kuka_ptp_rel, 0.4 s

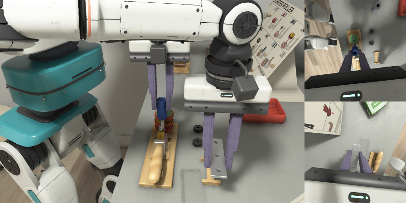R joints 103 17 -109 64 -72 83 -67, 575 -121 923, 0 0 -100, -93 -36 0, 27. L joints 99 12 -91 97 -81 89 17, 399 -10 941, 0 0 -100, 93 37 0, 23. Torso joints 326. Base. Camera 665 -502 1272, -44 74 -50, 87 49 -4

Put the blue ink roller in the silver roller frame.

R: GRIP(23.1)
L: PTP_REL {A1 -0.87, A2 -0.06, A3 -0.76, A4 0.13, A5 -0.97, A6 -0.84, A7 0.10}
L: GRIP(20.7)
